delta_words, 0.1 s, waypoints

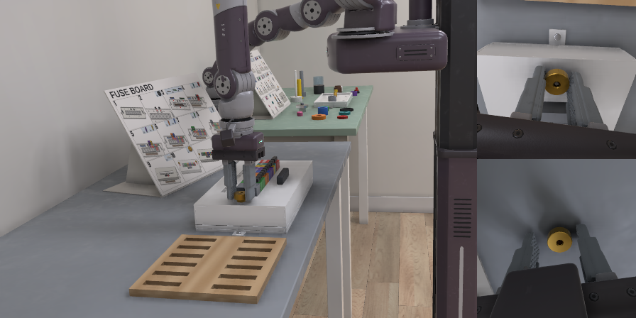R -87 409 2002, 0 100 0, 30 0 95, 48. L -16 350 1210, 0 100 0, -92 0 38, 28. Base. Camera 427, -1 22 97, 100 6 0

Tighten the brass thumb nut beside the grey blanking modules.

R right 0 tipaway 0 L up 1 tipaway 0 close 6 B500499500
